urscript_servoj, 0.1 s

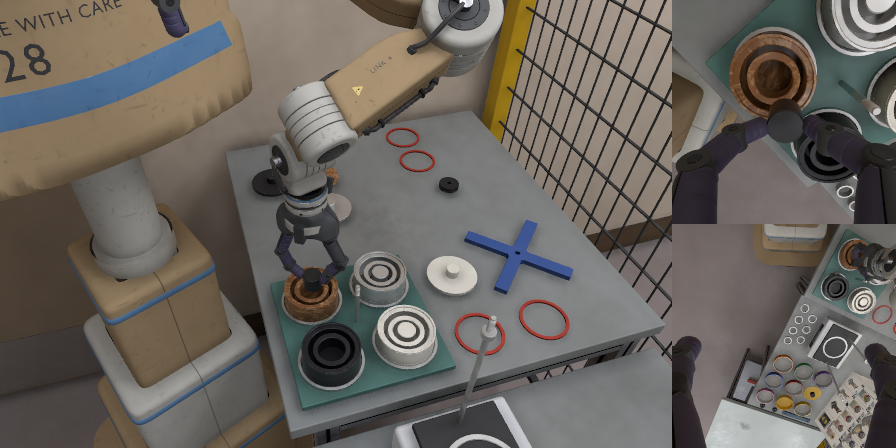R joints 150 -5 -100 82 -84 61 85, 282 -36 586, 0 0 -100, 0 100 0, 126, tips 0 -74 146, 0 74 147. L joints 70 24 -115 120 -70 -32 38, 212 195 120, 0 0 -100, 84 54 0, 24, tips 0 22 145, 0 -19 146. Torso joints 682. Base. Camera 660 -111 740, -57 45 -69, 63 78 -1
servoj([2.6146, -0.0959, -1.7407, 1.4355, -1.4744, 1.0626, 1.4890]) # right
rq_move(0) # right
set_thumb([0.000, -0.074, 0.146]) # right
set_index([0.000, 0.074, 0.147]) # right
servoj([1.2191, 0.4118, -2.0107, 2.1000, -1.2217, -0.5672, 0.6640]) # left
rq_move(206) # left
set_thumb([0.000, 0.022, 0.145]) # left
set_index([0.000, -0.019, 0.146]) # left
set_torso([0.682])
set_base([0.000, 0.000, 0.0000])

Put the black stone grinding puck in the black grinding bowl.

servoj([2.6100, -0.0927, -1.7365, 1.4404, -1.4726, 1.0573, 1.4948]) # right
servoj([1.2498, 0.3706, -1.9855, 1.9755, -1.1930, -0.4799, 0.5100]) # left
rq_move(236) # left
set_thumb([0.000, 0.012, 0.142]) # left
set_index([0.000, -0.003, 0.140]) # left
set_torso([0.683])
set_base([0.000, 0.000, -0.0003])
